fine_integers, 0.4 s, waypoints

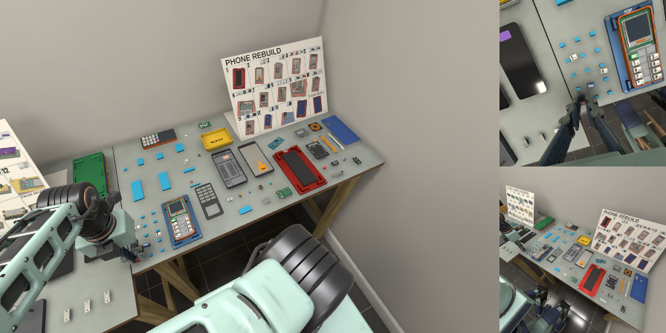R 300 286 30, 0 0 -100, -9 -100 0, 13. Base. Camera -13 101 661, 55 -28 -78, -45 -89 0
29950,28640,2970,31346,-1355,-46,1334,0,0,0

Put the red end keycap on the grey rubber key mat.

30129,28550,3970,31362,-1358,38,966,-40,22,0
